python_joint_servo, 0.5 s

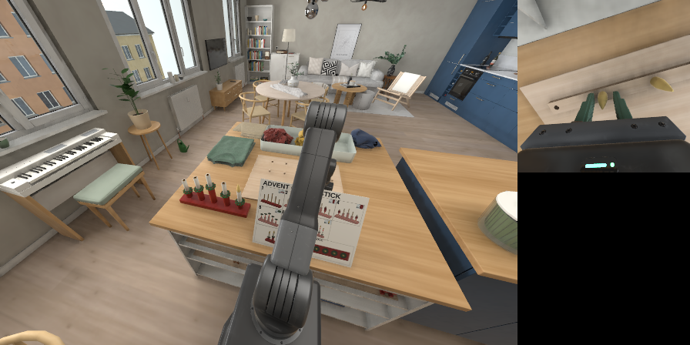R joints 6 58 78 0 44 4, 605 -126 38, 0 0 -100, 18 98 0, 34. Torso joints 544. Base. Head 15 40. Camera -85 21 755, 74 19 -65, 25 -97 0
arm.servo_j([0.110, 1.011, 1.357, 0.001, 0.775, 0.072])
arm.gripper.move(0.034)
torso.move(0.544)
base.move(0.000, 0.000, 0.000)
head.move(0.256, 0.700)

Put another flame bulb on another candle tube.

arm.gripper.move(0.009)
head.move(0.253, 0.700)
